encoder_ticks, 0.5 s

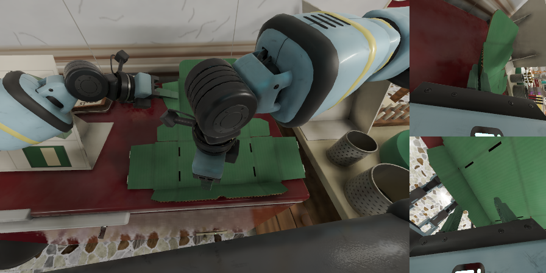R joints 136 23 -96 125 98 -82 31, 364 -46 96, 5 1 -100, 94 -34 5, 72. L joints 106 39 -73 100 89 -41 33, 597 30 133, 34 -78 -52, -51 -62 59, 2. Torso joints 351. Base. Head -8 52. Camera 207 -11 423, 61 -9 -79, -14 -99 0
3596,2307,958,3472,3167,1114,2405,72,3257,2488,1214,3190,3061,1577,2428,2,351,0,0,2048,1956,2640

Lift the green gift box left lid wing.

3615,2316,942,3496,3100,1116,2637,81,3255,2493,1204,3208,3012,1590,2455,0,351,0,0,2048,1955,2640
